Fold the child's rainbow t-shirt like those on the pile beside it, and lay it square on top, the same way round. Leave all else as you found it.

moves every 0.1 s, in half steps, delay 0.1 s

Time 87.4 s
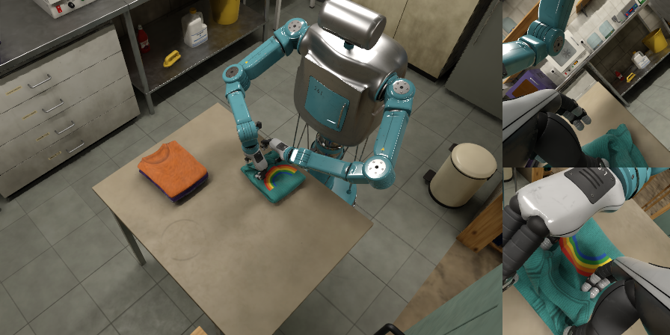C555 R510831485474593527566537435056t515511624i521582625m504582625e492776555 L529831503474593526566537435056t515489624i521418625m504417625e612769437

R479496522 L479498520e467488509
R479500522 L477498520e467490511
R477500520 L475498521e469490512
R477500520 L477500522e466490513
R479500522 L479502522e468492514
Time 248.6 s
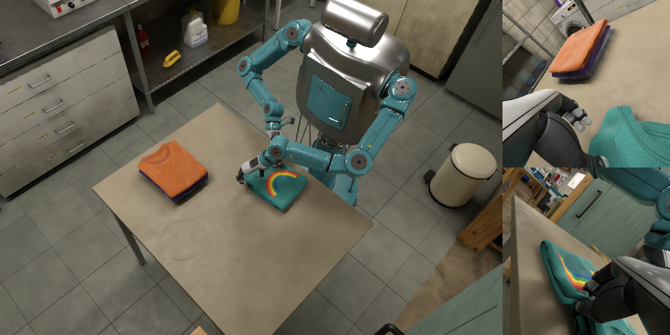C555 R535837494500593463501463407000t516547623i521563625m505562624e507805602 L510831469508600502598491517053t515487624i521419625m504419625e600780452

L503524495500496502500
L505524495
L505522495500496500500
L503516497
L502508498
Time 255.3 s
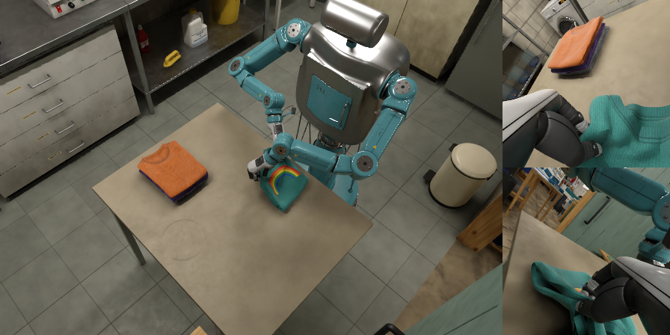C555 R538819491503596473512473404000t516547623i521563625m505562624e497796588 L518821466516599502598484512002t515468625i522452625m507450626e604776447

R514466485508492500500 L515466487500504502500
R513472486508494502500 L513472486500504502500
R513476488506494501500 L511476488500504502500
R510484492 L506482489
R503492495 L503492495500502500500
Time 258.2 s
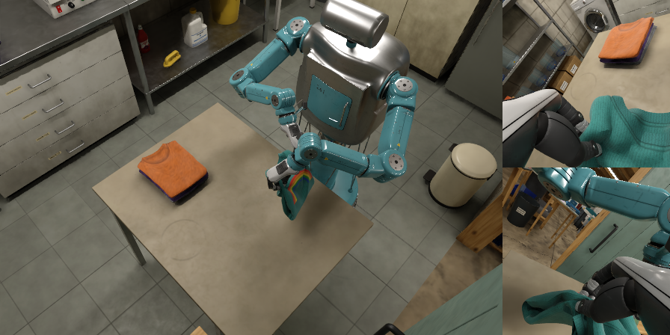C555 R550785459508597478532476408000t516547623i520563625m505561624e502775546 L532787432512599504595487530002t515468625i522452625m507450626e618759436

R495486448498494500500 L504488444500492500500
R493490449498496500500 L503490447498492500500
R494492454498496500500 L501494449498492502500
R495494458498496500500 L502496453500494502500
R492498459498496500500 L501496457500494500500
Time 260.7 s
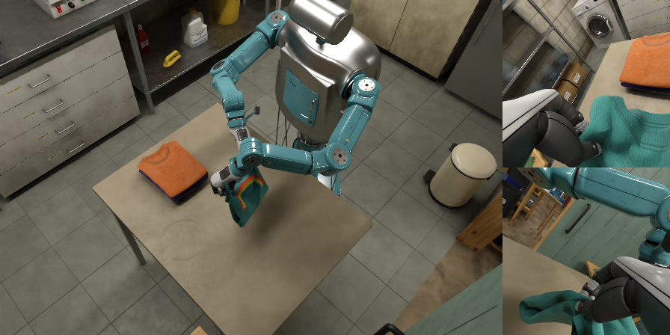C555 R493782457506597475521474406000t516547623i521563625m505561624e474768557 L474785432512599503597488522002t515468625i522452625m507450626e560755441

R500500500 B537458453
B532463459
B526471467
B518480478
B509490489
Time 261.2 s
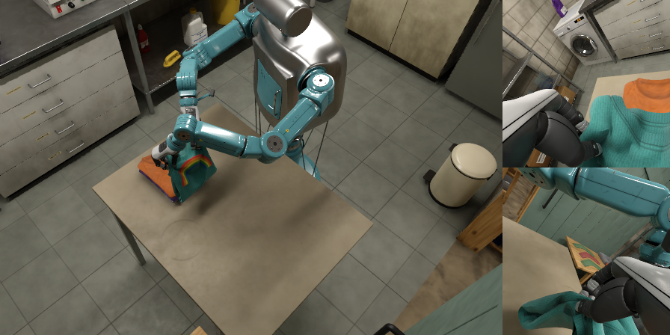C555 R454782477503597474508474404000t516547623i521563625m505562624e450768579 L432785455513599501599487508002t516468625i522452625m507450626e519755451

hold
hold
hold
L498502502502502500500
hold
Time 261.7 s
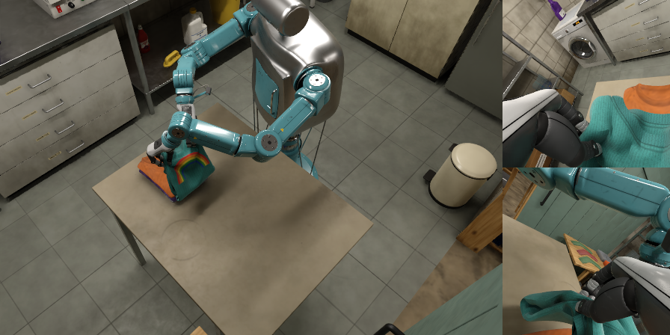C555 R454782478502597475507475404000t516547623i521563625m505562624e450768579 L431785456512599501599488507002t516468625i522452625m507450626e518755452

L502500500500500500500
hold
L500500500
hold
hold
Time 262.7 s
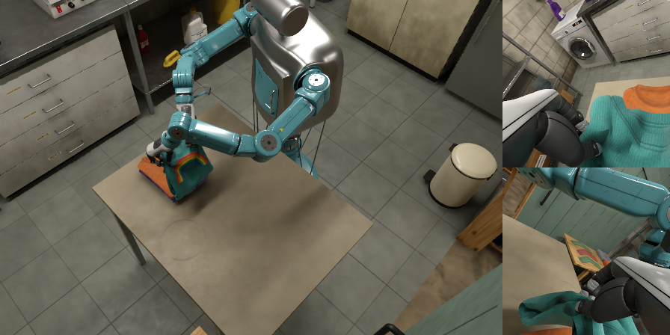C555 R454782478502597475507475404000t516547623i521563625m505562624e450768579 L431785456512599501599488507002t516468625i522452625m507450626e518755452

hold
hold
hold
hold
hold
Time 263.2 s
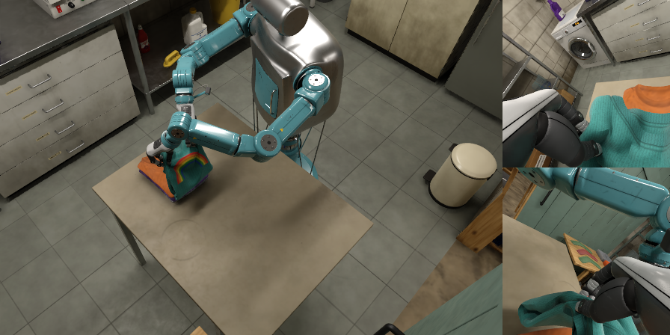C555 R454782478502597475507475404000t516547623i521563625m505562624e450768579 L431785456512599501599488507002t516468625i522452625m507450626e518755452

hold
hold
hold
hold
hold
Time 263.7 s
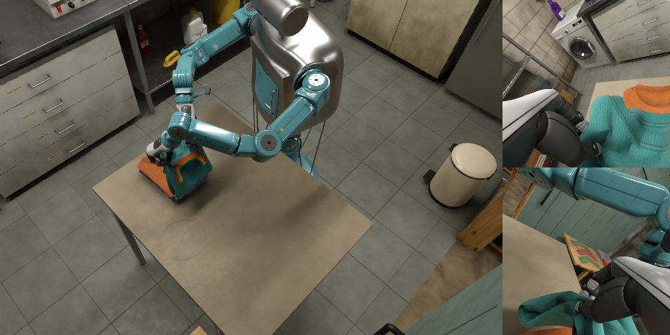C555 R454782478502597475507475404000t516547623i521563625m505562624e450768579 L431785456512599501599488507002t516468625i522452625m507450626e518755452

hold
hold
hold
R500510502 L500508502
R499520504 L501516504500498500500
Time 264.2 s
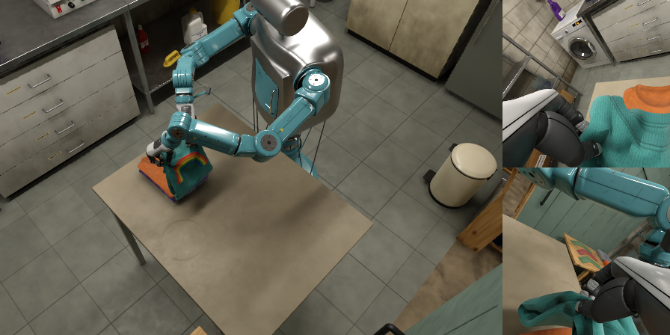C555 R454783478502597475507474404000t516547623i521563625m505562624e450769580 L431786456512599501599488507002t516468625i522452625m507450626e518756452

R496526507 L501524504
R495528511 L499526506500498500500
R493532513 L498530508500498500500
R491534514498500500500 L495532511500498500500
R488534518498502500500 L491532514500496500500
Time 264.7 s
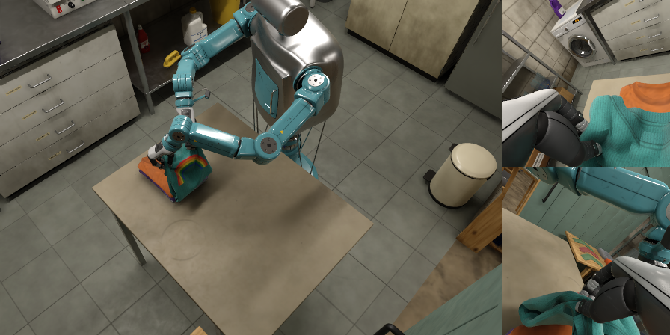C555 R452791481502597474507474404000t516547623i521563625m505562624e450774584 L431793458512599501599488509002t516468625i522452625m507450626e518760452

R485534521498504500500 L488532518
R478534526496504501500 L483532523500498500500
R473534529 L478532526500498502500
R470534532498502500500 L472532527500496502500
R470534534498502500500 L467532528500496500500
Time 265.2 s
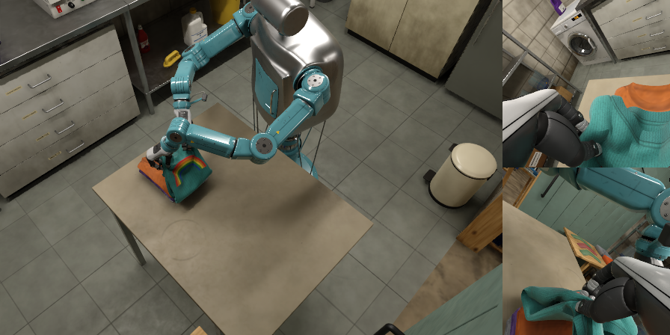C555 R446800488501596471505471404000t516547623i521563625m505562624e449781592 L426801464512599502599488512002t516468625i522452625m507450626e514764456

R470538534498502500500 L467534528
R471540530496504499500 L470536526500498498500
R470540526 L474538525
R472540527498502500500 L474538525500498498500
R474540525498504500500 L476536524498496500500
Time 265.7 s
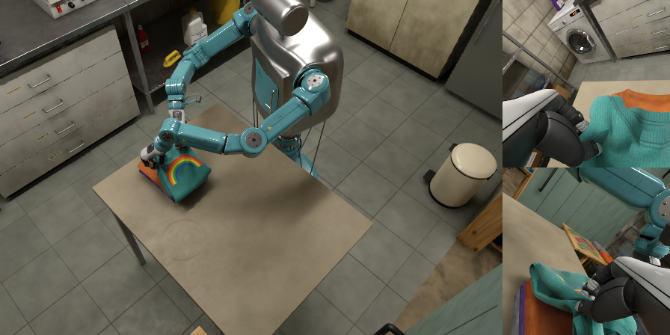C555 R439810495501595469503469405000t516547623i521563625m505562624e449787602 L418811471514599503598486514002t515468625i522452625m507450626e507766465

R477536522 L479532522
R478532518498502500500 L482528519500498500500
R480528516496502501500 L482524515
R484524515 L485522513
R487518514498500500500 L489518512
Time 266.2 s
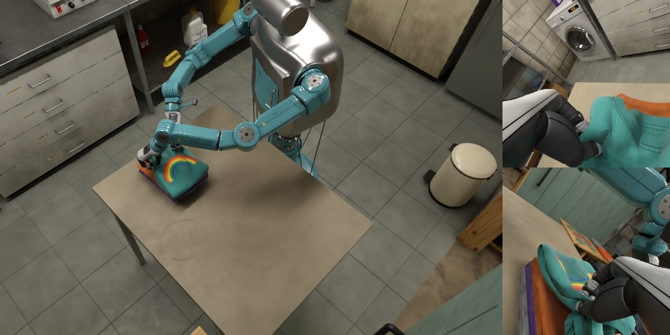C555 R433818500500594466501466406000t516547623i521563625m505562624e450791607 L413818475514599503598486516002t515468625i522452625m507450626e502768472

R492510508498500500500 L494510507
hold
hold
hold
hold
R501504504504498499500t503525487 L494504499500498500500t503466486
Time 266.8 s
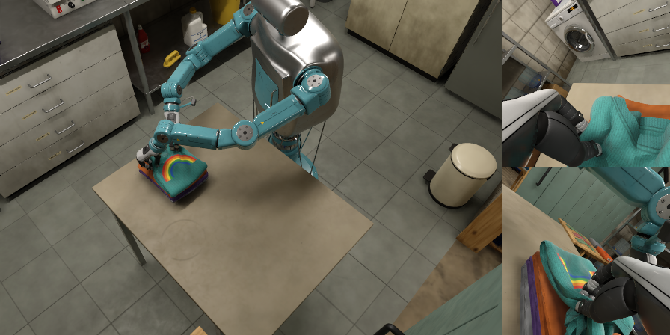C555 R432819501500594466500466406000t516547623i521563625m505562624e450791608 L412820476514599502598486516002t515468625i522452625m507450626e502768474

R502508509508498500500t501512494i500490497m500499499 L488506497t502478492i498508496m498502497
R501506513512500501500t500485501i500506500m499511501 L486504499500500502500t500503499i500486501m499483500
R499504512514500501500t499469502i500517501m499519501 L486502499499500504500t500520500i500470501m498472500
R502502511515500499500t500469502i500520501 L488502497499500506500t500525500i500466500m499476500
R500502508515500499500t499474500m500511500 L489500495499500506500i500478499m499485499
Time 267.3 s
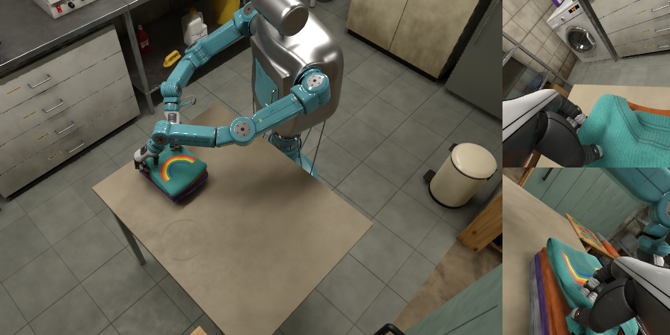C555 R433821504500597476501476403039t515523625i521577626m504578626e449789608 L409821476512599502598488517041t515481625i521425627m505426626e500767477

R500498508514500501500t500488499i500505500 L490500498499500506500t500508499m499492499
R500496508514500501500 L490498498t500501500i500500499m500495500
R501494506512500501500t500499500 L492498498499500504500i500501500
R501496504510500500500 L494496499499500506500m500499500
R500496502508500500500 L498494500
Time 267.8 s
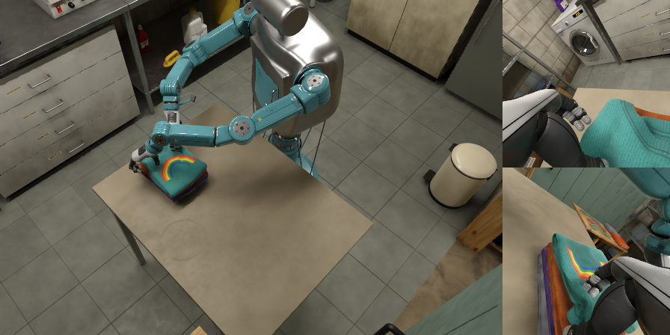C555 R433820507500599487501487401056t515512624i521582626m504582625e447786605 L407820475507600501598493517056t515489624i521418625m504418625e499767477

R500494500506500499500 L500494500
hold
hold
hold
R498486502498500500500 L500492500
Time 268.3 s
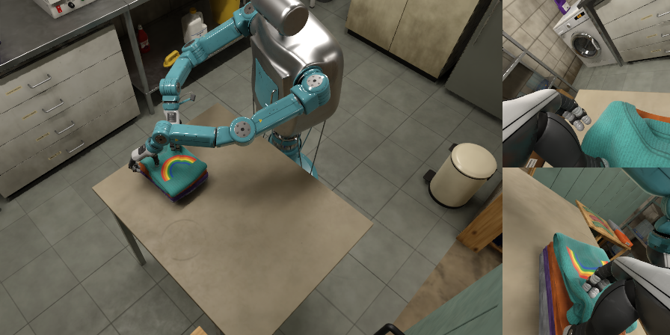C555 R433819507500599490501490401055t515512624i521582626m504582625e447784604 L407819475507600501598493517055t515488624i521418625m504418625e500767477

R495472505496500501500 L500482500500502498500
R489464512494502501500 L502474498500504498500
R482462519494502501500 L505472497500504498500
R472464525494502501500 L507470495500506500500
R465470529492502500500 L509468496500506500500
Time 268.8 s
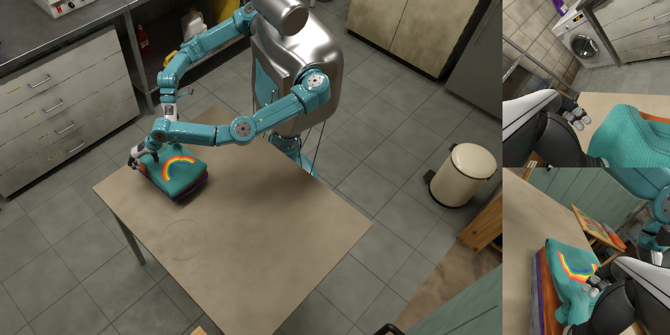C555 R429811510499599485500485401055t515512624i521582626m504582625e445782609 L407813475508600501599492514055t515488624i521418625m504418625e500765475

R458478534492502500500e490490537 L513466497500506498500e509484477
R453488537492500498500 L516464493500506498500
R447500538492502498500 L518466492500506498500
R446508533490502500500 L519470490500506498500
R446516531490502500500 L521472490500506498500
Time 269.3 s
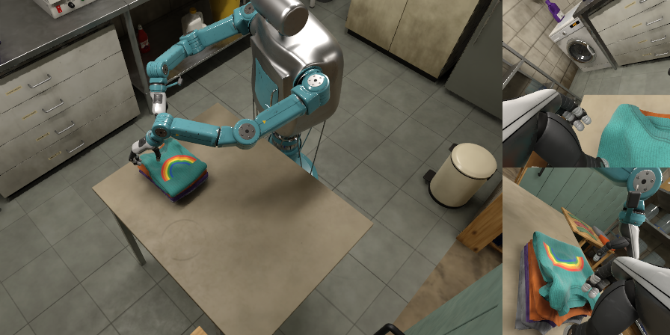C555 R416808519499597477498477403055t515512624i521582626m504582625e444781617 L412804473509600501599491508055t515488624i521418625m504418625e503762468

R447520527492502500500 L525474489500506498500
R450526524492502500500 L525476487500504498500
R455532519491502502500 L525478489500504498500
R461534512493502503500 L523482489500506498500
R466536505494502501500 L523486489
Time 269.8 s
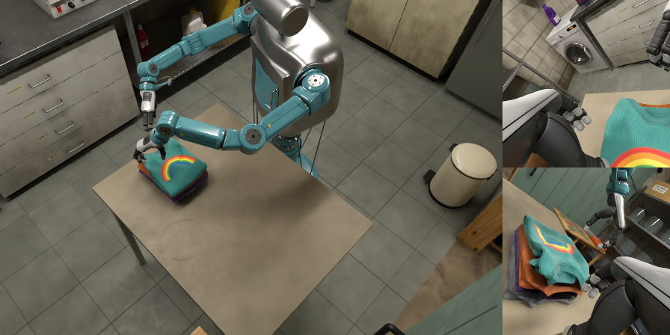C555 R404815525498595469497469405055t515512624i521582626m504582625e445784619 L418798470510600500599490503055t515488624i521418625m504418625e508761462

R473532500494502499500 L521488490500504498500
R482528500496502499500 L518490492
R489516502
hold
R498502500
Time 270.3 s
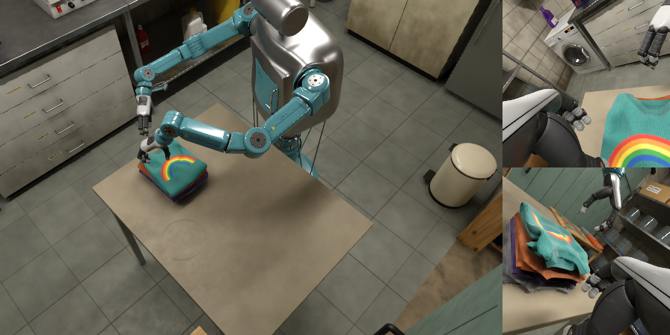C555 R400821525499594466496466406055t515512624i521582626m504582625e446786616 L422796468510599500599490502055t515488624i521418625m504418625e510761459

hold
hold
R507492506498504502500t500494500i500505500m500506500 L497504505
R514486511498508502500t500493500i500507500m500507500 L494506509500502498500
R517484516496512501500 L493510513
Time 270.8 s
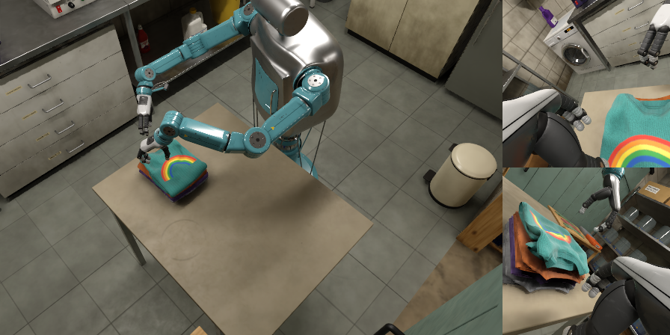C555 R401820526497594466494465406064t515508625i521586626m504587625e447787619 L421797469511599500599489501055t515488624i521418625m504418625e510761460

R521484515496512501500 L493512515500500498500
R530486513496514501500 L492516517
R535486510496516501500t500499500 L490516516500500498500
R540486507493516503500 L490518516
R543488501493516503500e513510534 L488520516500500498500
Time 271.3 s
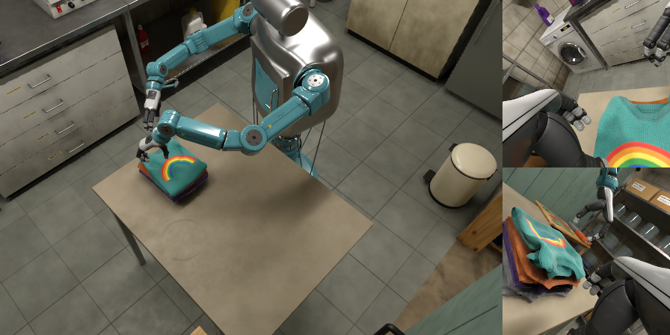C555 R408816529490592462482461410069t515504624i521589626m504589625e450790631 L419801473513599500599487501055t515488624i521418625m504418625e507762463

R546490496493516503500 L489524514500500498500
R547492492494518501500 L491526512498500498500
R550494488494520501500 L494528511499500496500
R550496484493520503500 L494526507
R547498482493520503500 L497524505
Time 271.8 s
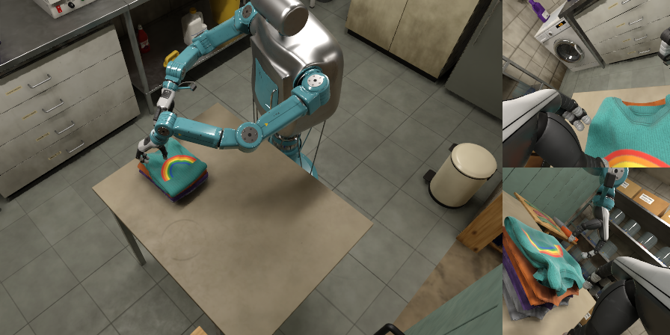C555 R421814526482590459468455416070t515504624i521589626m504589625e457798633 L417807476516599500599484501055t515488624i521418625m504418625e504764468

R544500477495520503500 L499524504500500498500
R542502474495518503500 L499522504
R540504474493518503500 L499520504500500498500
R537504471493518503500 L500518502
R534504466495518503500 L498516502
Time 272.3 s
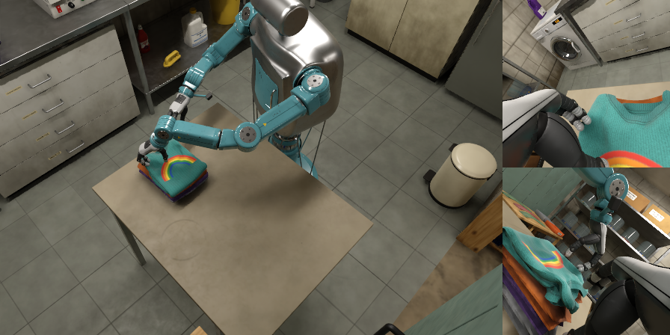C555 R431814520473587458455450426070t515504624i521589626m504589625e468809625 L417813477517598501598483501055t515488624i521418625m504418625e504766469

R530506466495518503500 L496518501
R527508469495516503500 L494520499
R524510473495514503500 L492520498
R520508472496514501500e525510469 L490520500
R516508475498512502500e512502474 L490518500
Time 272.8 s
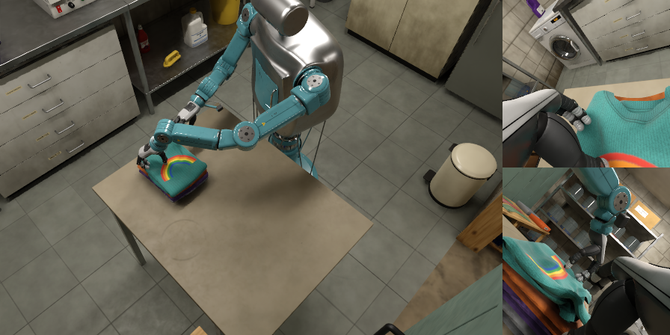C555 R438816511465584459446446435070t515504624i521589626m504589625e479816614 L415818477517598501598483501055t515488624i521418625m504418625e502767472

R511506478498510502500e509502479 L490516498
Re507502487 L488512497
L486508497
R498500500 L488504499
L492504498
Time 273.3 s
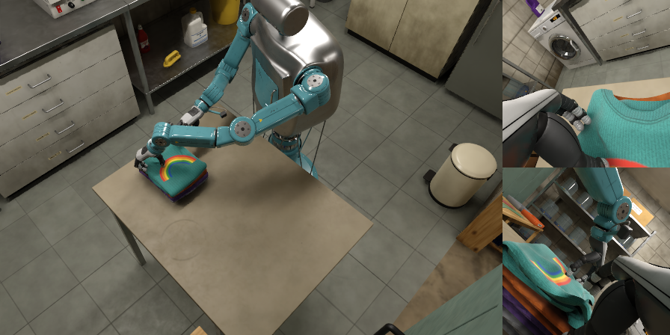C555 R439817508463584460443445438070t515504624i521589626m504589625e480816611 L412821477517598501598483501055t515488624i521418625m504418625e499766477

hold
L498500500
L498500500
hold
hold
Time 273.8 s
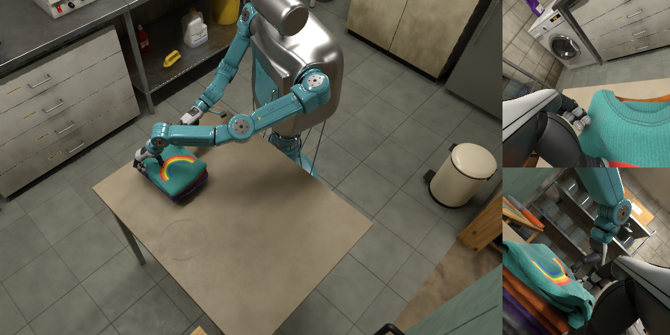C555 R439816508463584460444445438070t515504624i521589626m504589625e480816611 L411821477517598501598483501055t515489624i521418625m504418625e498765479

R493502484
R486506468500502500500
R482506461 L500500500500500498500
R481504465 Li500499500
R480502471
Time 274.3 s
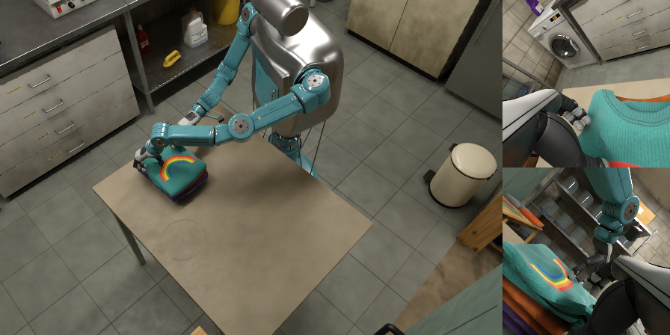C555 R436818501463584460443445439070t515504624i521589626m504589625e479814604 L411821477518598501598482501055t515489624i521418625m504418625e498765479

R480504477
R480502488
R484500499
R484500509
R484502515
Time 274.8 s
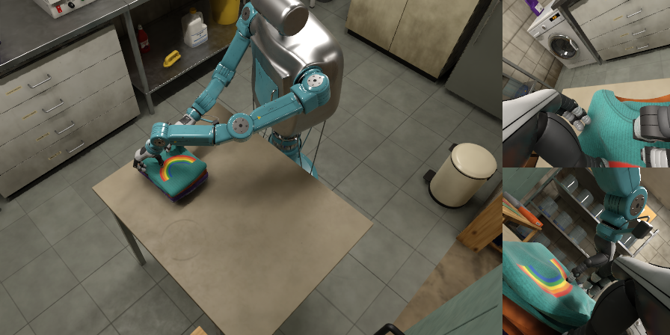C555 R431818499463584460443445439070t515504624i521589626m504589625e477813602 L411821477518598501598482501056t515489624i521418625m504418625e498765479

R482502517
R482502519
R482502519
R483502521e483496523
R483504521e485496523 Li499500500
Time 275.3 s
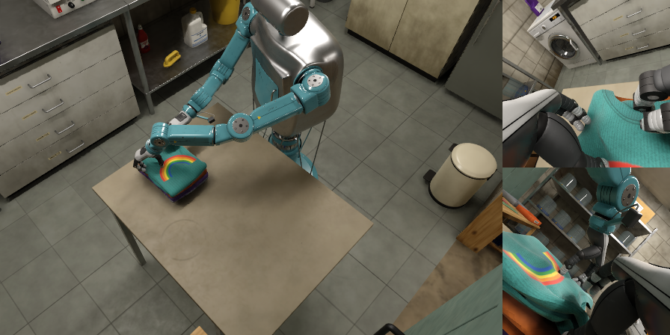C555 R426818504463584460443445439069t515505625i521589626m504589625e474812607 L411821477518598501598482501056t515489624i521418625m504418625e498765479

R483504523
R483504523
R485504523
R487502524t499498500 Li501500500
R488502526
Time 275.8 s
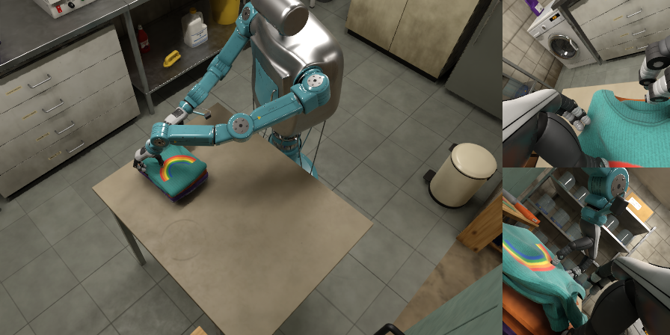C555 R422819510463584460443445439068t516506625i521589626m504589625e472812612 L411821477518598501598482501055t515489624i520418625m504418625e498765479

R489498530
R490496535
R492490537
R494488538
R496490526t500501500
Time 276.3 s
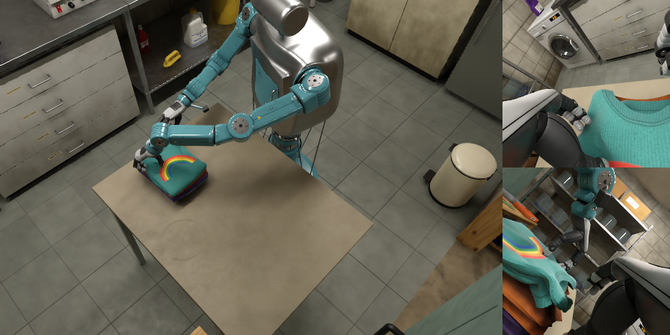C555 R420817519463584460443445439070t515504625i521589626m504589625e470811621 L411821477518598501598482501055t515489624i521418625m504418625e498765479

hold
hold
hold
hold
R516498491505498495500 L500490500500502502500
R535496481510498492500 L500478498
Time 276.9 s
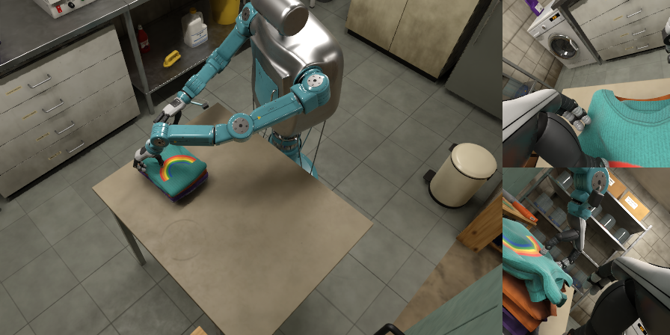C555 R421817520464585461443447438069t515504625i521589626m504589625e470811621 L411820477518598500598482500055t515489624i521418625m504418625e498765479

R549496472 L502468498
R554500469 L505464497500502502500
R556506469 L507460497
R551510472e524512475 L511458496502502502500
R544516477 L513454497501502504500e518486465
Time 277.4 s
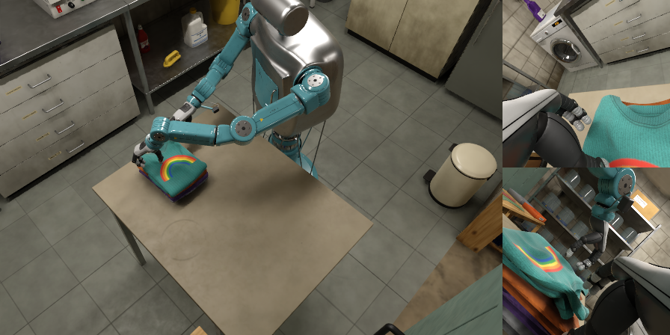C555 R435817512466587463442450436069t515504625i521589626m504589625e475814613 L413811476516599500599484499055t515489624i521418625m504418625e501763473

R534520483 L516454493
R523522489 L523458491500502502500
R511526496 L524462491500502502500
R504526501 L527464489500502502500
R499524506 L527466489502502502500
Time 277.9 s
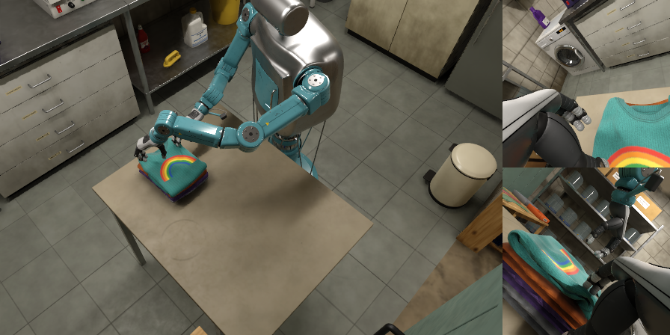C555 R440823510466587463442450436069t515504625i521589626m504589625e480816612 L418800474513599499599487497055t515489624i521418625m504418625e506761464

R498520510 L529470490502502502500
R495516511 L526474491
R493512513 L524480493500502502500
R491510514 L520484494
R492506517 L513492497
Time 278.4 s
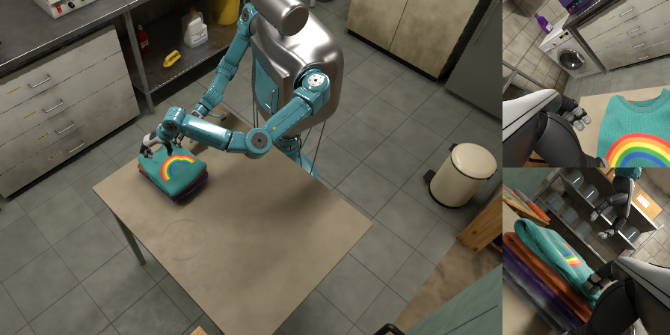C555 R439827513466587463442450436070t515504625i521589626m504589625e480817616 L425793471510599499599490496055t515489624i521418625m504418625e512760457

R492502519
R490500518
R490498516
R491490512
R492480510
